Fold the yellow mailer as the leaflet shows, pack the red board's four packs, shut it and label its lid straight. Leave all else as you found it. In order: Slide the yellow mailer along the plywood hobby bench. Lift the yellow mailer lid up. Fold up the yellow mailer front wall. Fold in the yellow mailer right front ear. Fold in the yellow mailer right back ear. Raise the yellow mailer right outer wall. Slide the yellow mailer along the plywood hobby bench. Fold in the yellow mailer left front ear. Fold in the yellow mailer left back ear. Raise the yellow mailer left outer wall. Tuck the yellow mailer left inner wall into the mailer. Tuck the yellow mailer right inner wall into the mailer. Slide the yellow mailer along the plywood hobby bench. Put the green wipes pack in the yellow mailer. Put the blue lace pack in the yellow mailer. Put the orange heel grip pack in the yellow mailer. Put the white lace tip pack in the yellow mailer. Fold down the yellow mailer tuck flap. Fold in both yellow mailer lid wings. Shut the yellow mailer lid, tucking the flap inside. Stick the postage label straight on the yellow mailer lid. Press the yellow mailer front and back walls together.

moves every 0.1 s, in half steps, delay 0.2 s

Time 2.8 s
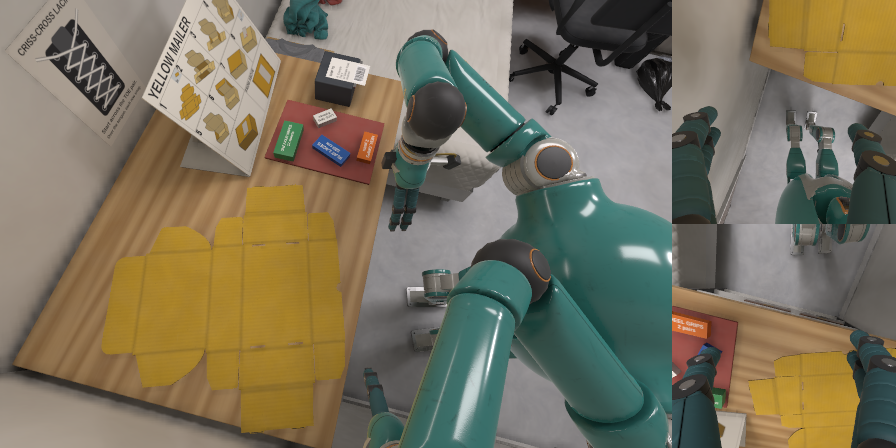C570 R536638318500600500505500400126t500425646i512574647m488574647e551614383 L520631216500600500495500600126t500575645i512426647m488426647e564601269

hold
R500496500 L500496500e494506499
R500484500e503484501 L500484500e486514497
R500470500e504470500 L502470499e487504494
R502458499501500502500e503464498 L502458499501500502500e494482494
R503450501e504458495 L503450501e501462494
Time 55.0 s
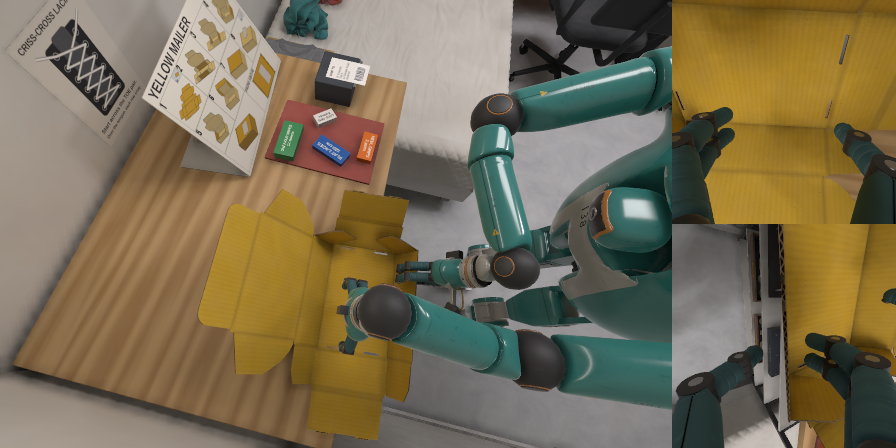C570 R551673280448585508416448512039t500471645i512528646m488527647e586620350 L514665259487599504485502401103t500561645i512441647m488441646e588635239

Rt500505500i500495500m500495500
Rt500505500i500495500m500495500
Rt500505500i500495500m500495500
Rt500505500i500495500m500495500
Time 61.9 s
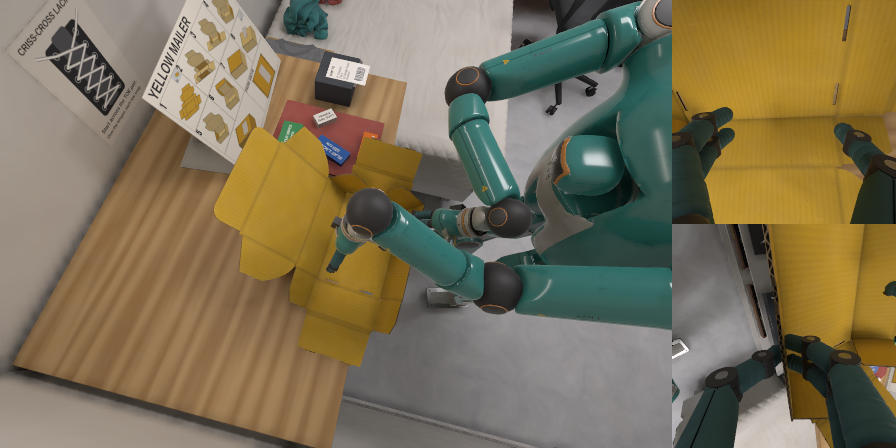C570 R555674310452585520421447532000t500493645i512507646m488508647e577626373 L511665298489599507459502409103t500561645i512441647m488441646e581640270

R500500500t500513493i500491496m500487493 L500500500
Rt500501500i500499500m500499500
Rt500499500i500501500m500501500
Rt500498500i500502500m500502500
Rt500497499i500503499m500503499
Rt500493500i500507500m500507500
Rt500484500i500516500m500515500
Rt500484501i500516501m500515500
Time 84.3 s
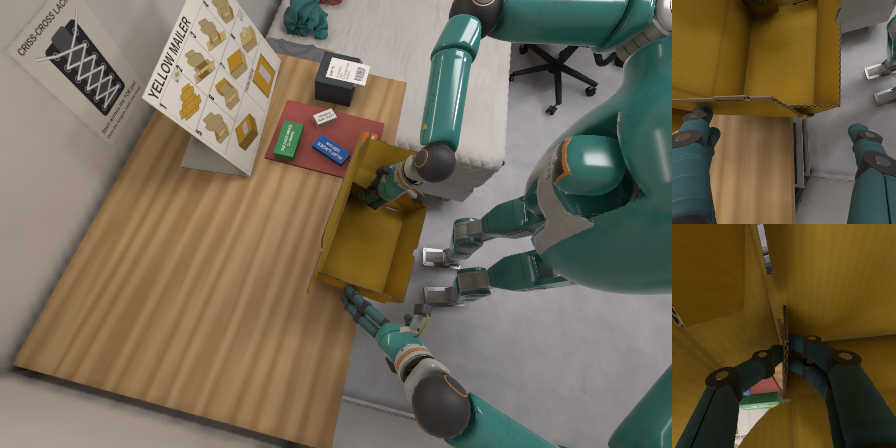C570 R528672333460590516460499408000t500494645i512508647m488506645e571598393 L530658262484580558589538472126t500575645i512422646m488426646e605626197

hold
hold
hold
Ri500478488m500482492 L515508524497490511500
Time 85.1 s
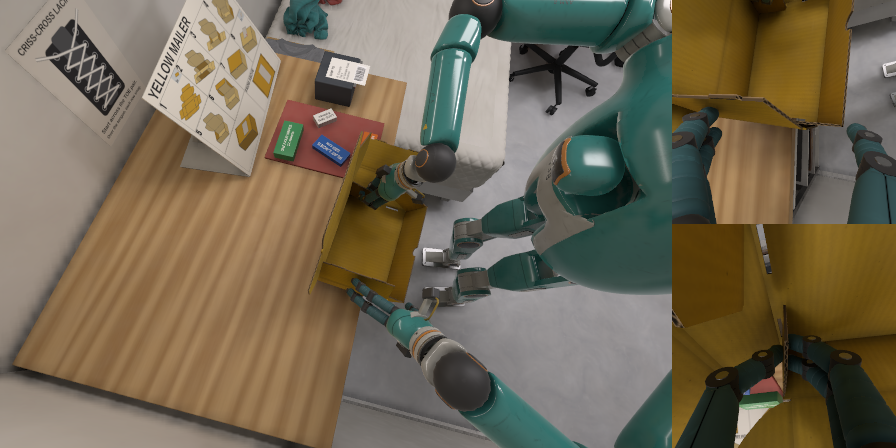C570 R528672333460590517460499408000t500494645i512508647m488506645e571598393 L532660268471579554586546479126t500573645i512429646m488429647e609628196

L482508539481518519500t500503500i500509500m500508500
L487510532476520510500m500504500
L492514524471520502500i500507501m500507500
L494516518468520494500i500507501
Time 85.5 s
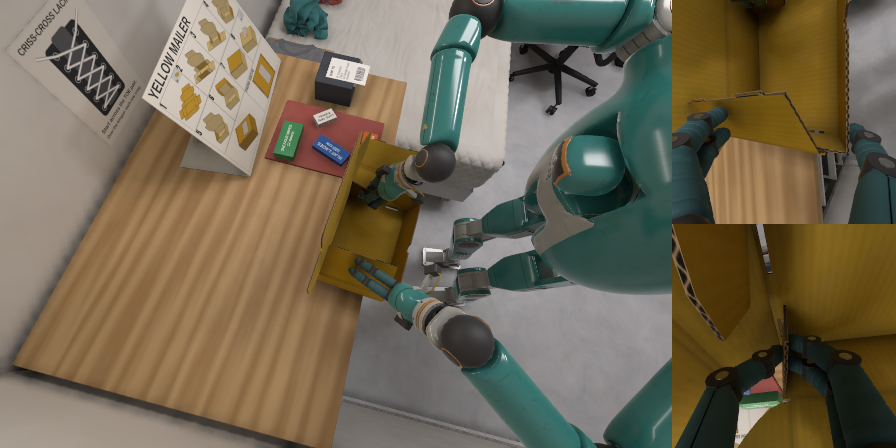C570 R528672333460590517460499408000t500494645i512508647m488506645e571598393 L530661277462579548574557465118t500573645i512438646m488438647e607631199

L499518513468516487500i500507501
L499520510467514485500m500505500
L499518506466512483500t500493501i500503500m500502500
L499516498468512482500t500486503i500508501m500506501
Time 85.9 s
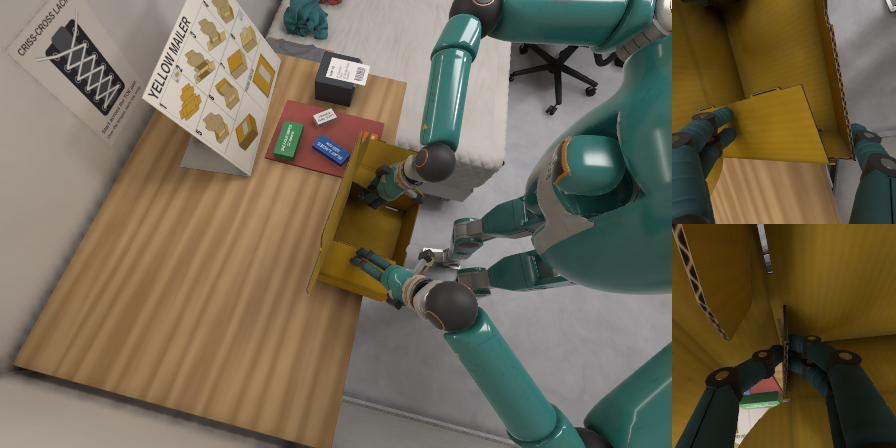C570 R528672334460590517460499408000t500494645i512508647m488506645e571598393 L529664280471590533570543444114t500573645i512442646m488443647e596628205

L500514493469516484500t500480504i500512501m500512501
L500510486473522491500t500486503i500509501m500511501
L497506480477526498500t500492500i500506500m500511500
Rt500523486i500477487m500483492 L493506481482530502500t500498499m500507500
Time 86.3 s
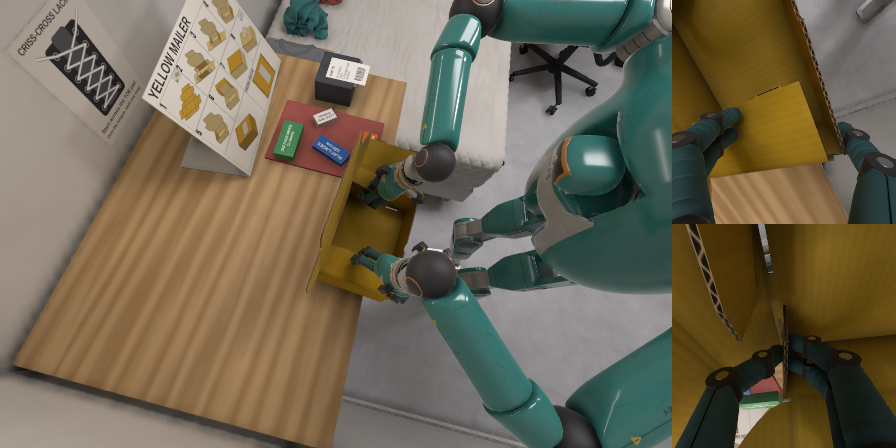C570 R528672334460590517460499408000t500494645i512508647m488506645e571598393 L530667280484598514567521429093t500559648i512452647m488446647e586623213

L489506486486534504500t500498498m500507500
L484506493490534506500i500495500m500501501
L483506499495534508500t500498498i500497499m500502500
L479506501499534510500i500499500m500501500
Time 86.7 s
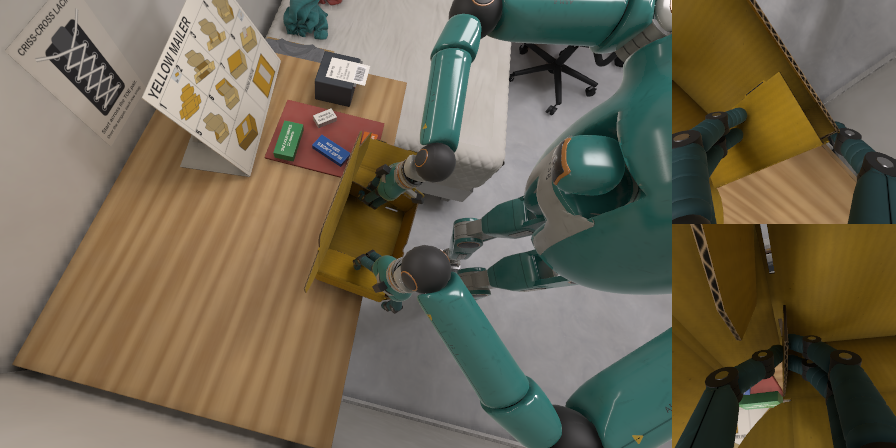C570 R528672334460590517460499408000t500494644i512508647m488506645e571598393 L528668276483598506547513413084t500554647i512455647m488450647e584620214

L480506503499532510500t500493500i500505500m500506500
L485504502499520506500t500487500i500510500m500511500
Lt500498500i500498500m500500501
Lm500498500
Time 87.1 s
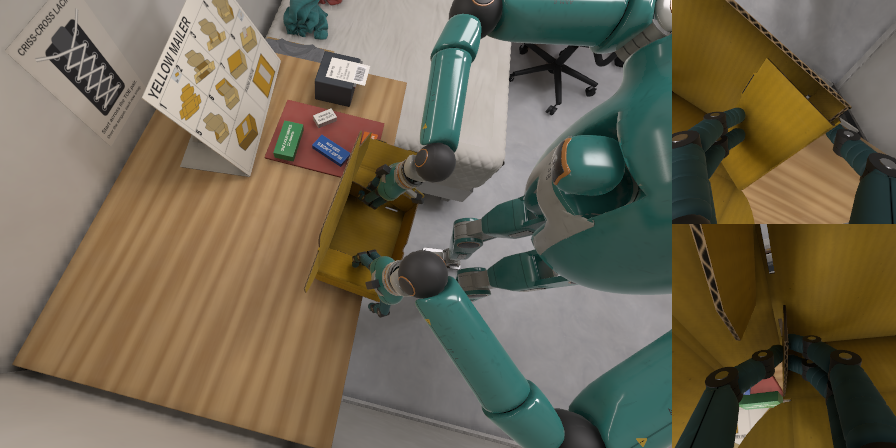C570 R528672334460590517460499408000t500494644i512508647m488506645e571598393 L525669276478597509524515404078t500549646i512455647m488453647e584619213

Lm500496500
Lm500497500
Lm500498500
hold
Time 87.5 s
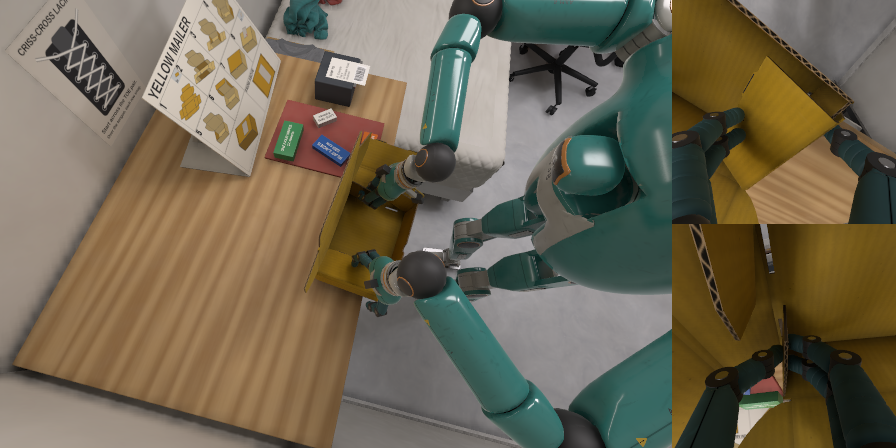C570 R528672334460590517460499408000t500494644i512508647m488506645e571598393 L524669276478597510523515404079t500548646i512452647m488452647e584619213

hold
L492506503502516499500t500497500i500504500m500504500
L486508504503532498500t500495500m500505500
Ri500476486m500484493 L484506505504536495500t500496500i500499500m500501500
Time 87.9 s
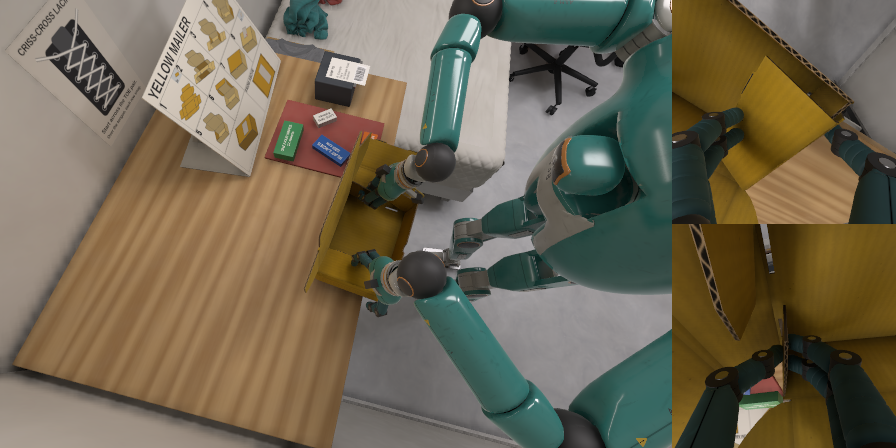C570 R528672334460590517460499408000t500494644i512508647m488506645e571598393 L524669277478597510521515403081t500549646i512452647m488451647e584619213

L484506508504536495500t500494500i500498500m500498500
L482506509505536497500t500501500i500502500m500503500
L484506508505536497500t500498500i500506500m500506500
L483506506503536498500t500497500i500508500m500508500
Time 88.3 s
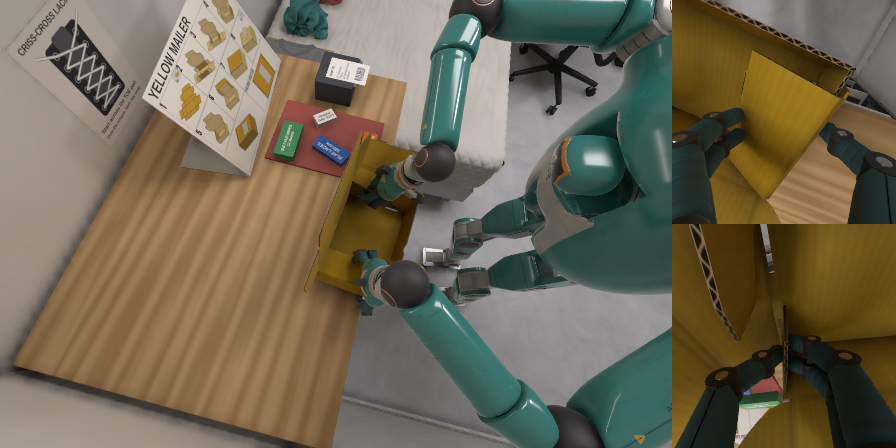C570 R528673334460590517460499408000t500494644i512508647m488506645e571598393 L521670278485597519495518402074t500543646i512452647m488452647e583619214

L484508505501534497500m500506500
L486518500493526500500t500496500i500507500m500505500
L486526492486516504500t500496500i500507500m500505500
L488528484494508506500t500496499i500508499m500505499
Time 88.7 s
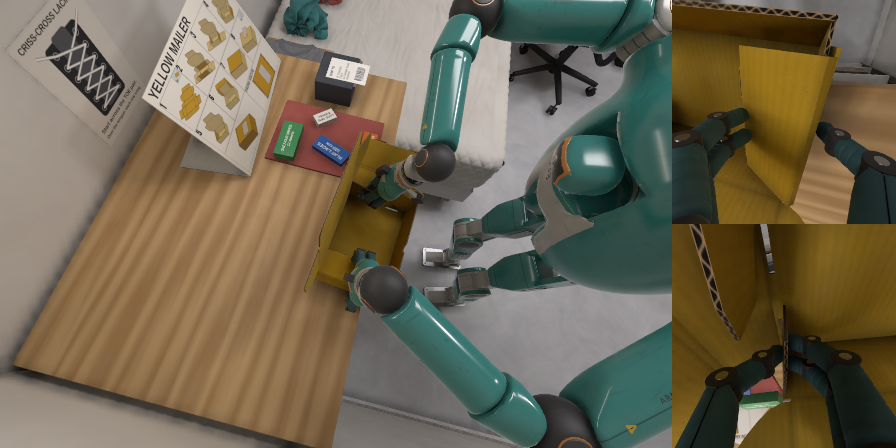C570 R528672334460590517460499408000t500494644i512508647m488506645e571598393 L518671280493597523470520407065t500541646i512457647m488460646e581618218

L491526478506502506500t500496499m500504500
L493524478507500503500m500504500
Lt500499500i500508500
hold
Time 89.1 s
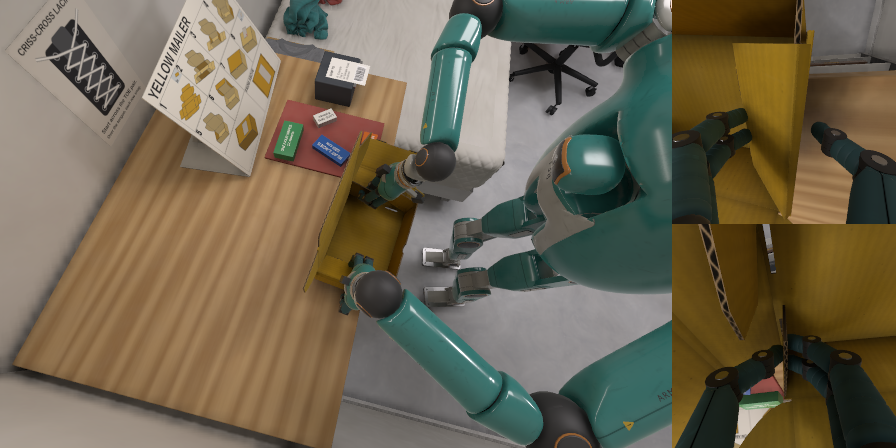C570 R528672334460590516460499408000t500494644i512508647m488507645e571598393 L516675278490597524463519409061t500536645i512456646m488459646e581619218

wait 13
Rt500523487i500475485m500484494
hold
hold
hold
hold
hold
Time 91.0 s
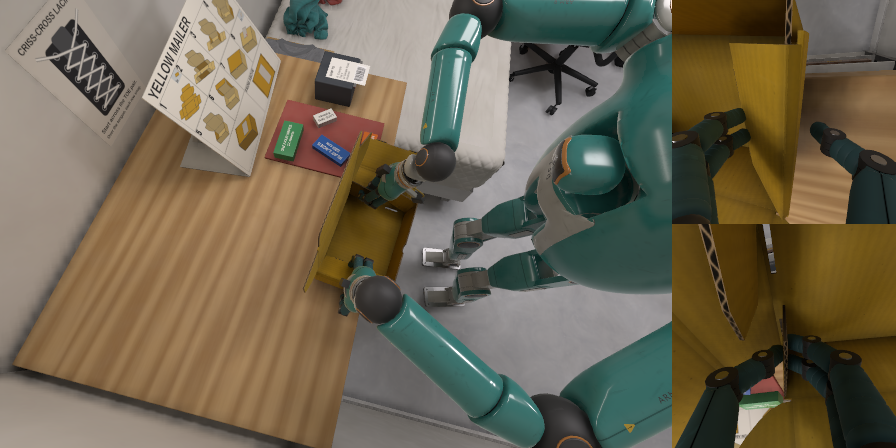C570 R528672334460590516460499408000t500493645i512508646m488507646e571598393 L516675278490596525463520409062t500535645i512455646m488458646e582620217

hold
hold
hold
hold
hold
hold
hold
hold
hold
hold
hold
hold
hold
hold
hold
hold
hold
hold
hold
Rt500522488m500483493
hold
hold
hold
hold
hold
hold
hold
hold
hold
hold
hold
hold
hold
hold
hold
hold
hold
hold
hold
hold
hold
hold
hold
hold
Rt500522488i500474484m500483492
hold
hold
hold
hold
hold
hold
hold
hold
hold
hold
hold
hold
hold
hold
hold
hold
hold
hold
hold
hold
hold
hold
hold
hold
hold
hold
hold
hold
hold
hold
hold
hold
hold
hold
hold
hold
hold
hold
hold
hold
hold
hold
hold
hold
hold
hold
hold
hold
hold
hold
hold
hold
hold
hold
hold
hold
Rt500521489i500474483
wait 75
L499508491
L499500494
L497494495
